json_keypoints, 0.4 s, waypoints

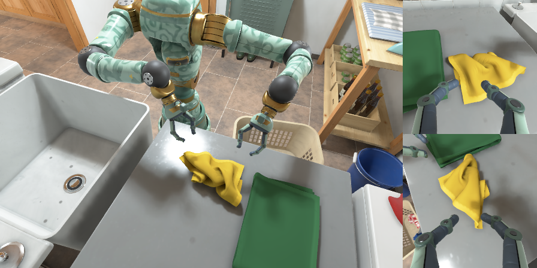R 418 213 955, 28 57 -77, 90 -44 0, 26, tips 0 -19 96, 0 18 97. L 404 370 955, 72 -25 -64, -31 -95 2, 26, tips 0 19 97, 0 -18 97. Camera 744 366 1405, -59 -21 -78, -35 94 2
{"right": {"points": [384.4, 144.9, 1048.4, 397.1, 223.1, 955.4, 438.7, 202.9, 955.6], "thumb": [0.0, -18.8, 96.4], "index": [0.0, 18.3, 97.0]}, "left": {"points": [317.2, 399.8, 1032.1, 397.0, 347.8, 955.6, 411.3, 391.9, 954.6], "thumb": [0.0, 19.0, 96.8], "index": [0.0, -18.3, 96.8]}}

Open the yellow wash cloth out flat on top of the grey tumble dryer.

{"right": {"points": [406.3, 144.7, 993.0, 409.0, 214.5, 892.7, 451.8, 196.9, 892.3], "thumb": [0.0, -19.3, 96.6], "index": [0.0, 18.5, 97.1]}, "left": {"points": [319.6, 403.3, 957.3, 396.3, 334.0, 892.1, 418.9, 374.6, 892.0], "thumb": [0.0, 18.3, 96.1], "index": [0.0, -18.5, 96.8]}}
